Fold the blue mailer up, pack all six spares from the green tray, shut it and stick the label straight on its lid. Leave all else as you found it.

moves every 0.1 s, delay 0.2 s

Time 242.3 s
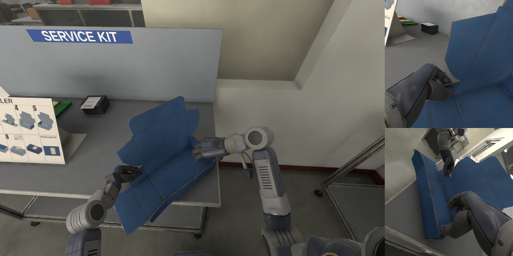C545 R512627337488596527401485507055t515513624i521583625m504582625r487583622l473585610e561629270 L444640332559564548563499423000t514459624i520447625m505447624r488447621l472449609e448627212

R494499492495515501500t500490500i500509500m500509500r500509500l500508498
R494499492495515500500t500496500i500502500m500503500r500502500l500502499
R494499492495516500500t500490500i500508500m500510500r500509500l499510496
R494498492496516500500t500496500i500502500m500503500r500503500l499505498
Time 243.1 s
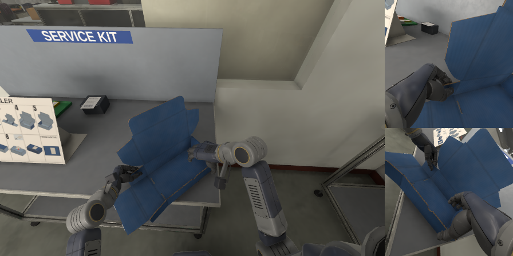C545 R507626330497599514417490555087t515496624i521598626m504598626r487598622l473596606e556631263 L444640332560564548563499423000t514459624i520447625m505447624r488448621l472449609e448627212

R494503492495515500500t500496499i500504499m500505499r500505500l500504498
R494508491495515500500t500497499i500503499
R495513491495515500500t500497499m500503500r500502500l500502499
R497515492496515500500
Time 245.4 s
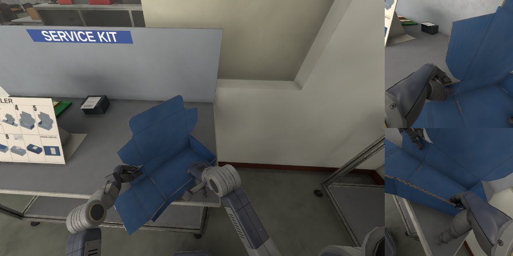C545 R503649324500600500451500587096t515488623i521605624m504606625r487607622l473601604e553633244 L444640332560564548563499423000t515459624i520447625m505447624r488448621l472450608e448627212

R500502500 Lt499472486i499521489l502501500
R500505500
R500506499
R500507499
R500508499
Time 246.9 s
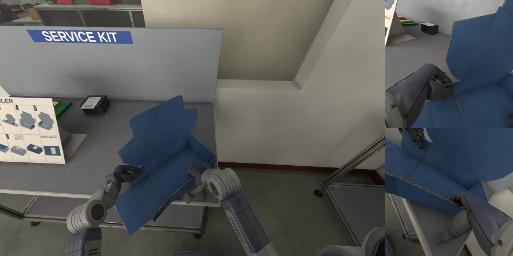C545 R503650325499600503451496587096t515488623i521605624m504605625r487607622l472602604e552633241 L444640332559564548563499423000t515459624i520447625m505447624r488448621l472450608e448627213

hold
hold
hold
Rm500504501
hold
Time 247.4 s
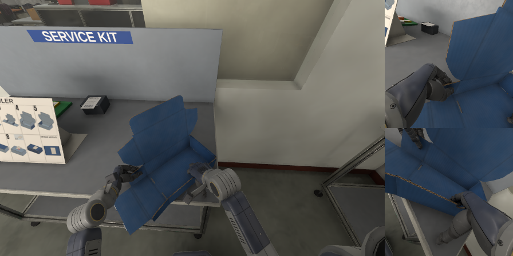C545 R503650325499600504452496587096t515488623i521605624m504605626r487607622l472602603e552633241 L444640332559564548564499423000t515459624i520447625m505447624r488448621l472450608e448627213

Rm500504500
hold
hold
Rm500505500
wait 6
Lt500472486m499506497l500501500
hold
hold
Rm500505501
hold
hold
R500510499
Rm500506500
hold
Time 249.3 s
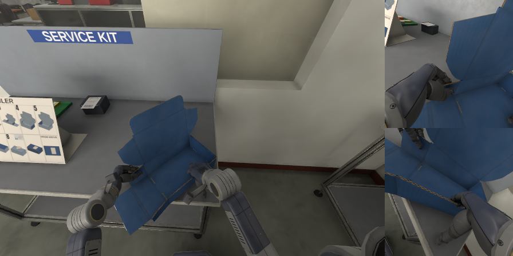C545 R503650325499600504452496587096t515488623i521605624m504606626r487607622l472603603e552633241 L444640332559564548563499423000t515459624i520447625m504447624r488448621l472450609e448627213

hold
hold
hold
hold
hold
hold
Rm500505500
Ll499500500
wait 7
Ll501500500
hold
hold
hold
Rm500504500
hold
hold
hold
hold
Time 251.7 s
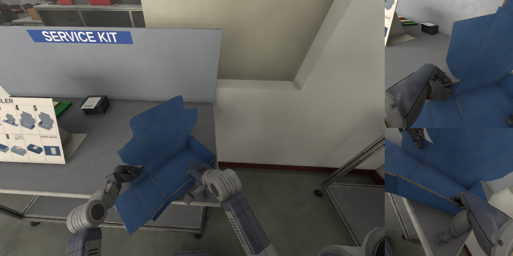C545 R503650325499600504452496587096t515488623i521605624m504607625r487607622l472603603e552633241 L444640332559564548564499423000t515459624i520447625m504447624r488448621l472450609e448627213

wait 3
L499502499t499477490i499518492m501505498l500501500
L498501499t499491497i500507497m500502499r500501500
L495498497t500501500i499500500m500499500r500499500l500499500
L493494495499501499500t499500500i498500500l500499500
L489490492499502498500t499501500i499499500m500498500r500498500l500497500
L487488491499503497500t500499499i500501499m500500499r500499500l500499500
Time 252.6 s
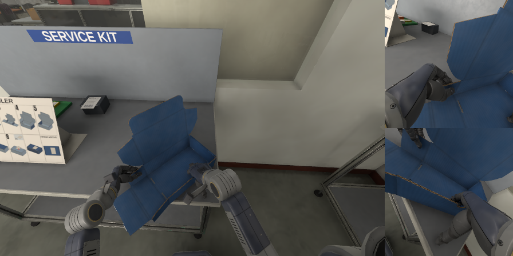C545 R503650325499600504451496587096t515488623i521605624m504607625r487607622l472603603e552633240 L443640331560565548563499423000t516461624i521445626m504446624r488448621l472450609e448627213

Rm500503501 L487488490498504497500t500503499i500497499m500496500r500496500l500496500
L488489490498505496500t500504499i500496499r500495500l500494500
R500510500 L489491490497506494500t500513500i500487499m500488501r500488500l500485500
L491494489496508492500t500506501i500495501m500494501r500494501l499491500
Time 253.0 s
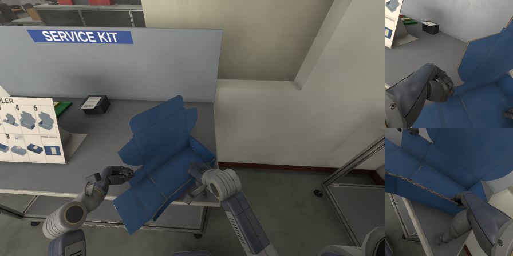C545 R503650325499600504452496587096t514488623i521605624m504607625r487607622l472603603e552633241 L438634326564563543560494420004t515462624i521443625m504443624r488445621l472446609e450628215

Rm500503501 L493496489496510490500t500511501i500490501m500488501r500489501l500487500
Rt501500500 L494498489495511489500t500504500i500496500m500495500r500494500l501493500
Rm500503502 L495498488495511489500t500512500i500489500m500488500r500489500l501487500
L495498488495511489500t500502500i500498500m500498500r500498500l500497500
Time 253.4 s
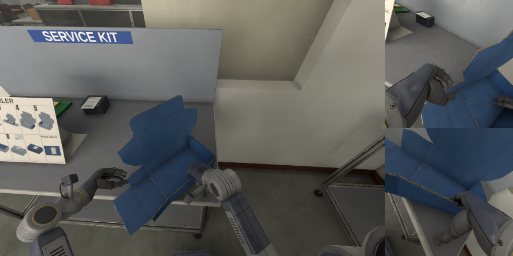C545 R503650325499600504451496587096t514488623i521605624m504607625r487607622l472603603e552633241 L434631321577556531548483414026t515473625i521433626m504432625r488433622l472431609e451631224

L495498488495511489500t500509500i500492500m500492500r500491500l500492500
L495498489495510489500t500503500i500497500m500497500r500496500l500497500
L496499492496508492500t500511500i500489500m500489500r500488500l500489500
L498499495498506495500t500511500i500490500m500490500r500490500l501492500
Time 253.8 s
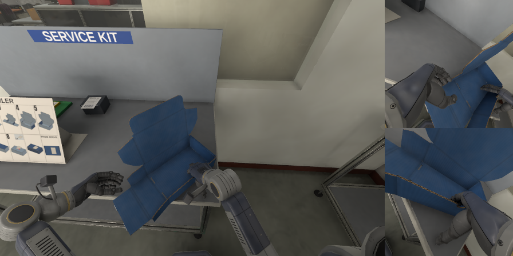C545 R503650325498600505452495587096t515488623i521605624m504606626r487607622l472603603e552633241 L432629314589543514529470409042t515481624i521425625m504424625r488424622l472422609e449633238

Rm499504500 L499499496498504496500
L499499497498504496500m500497500e494500505
L498499497498504497500l500499500e491500500
L498500496498503497500t500502500i500498500m500498500r500498500l499496500e490500496
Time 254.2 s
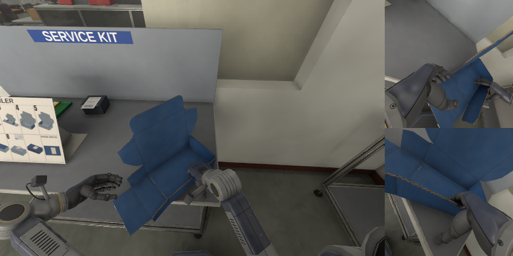C545 R503650325498600505452495587096t515488623i521605624m504606626r487607622l472603603e552633241 L432629311593536505519465408064t515492624i521414625m504413625r487414622l473413609e448633246

Rm500504500 L499499497499503497500e490501495
L499500498499503497500r500498500e490500494
L499500498499503497500i500499500e490499492
Rm500503500 L499500498499503497500e490499492
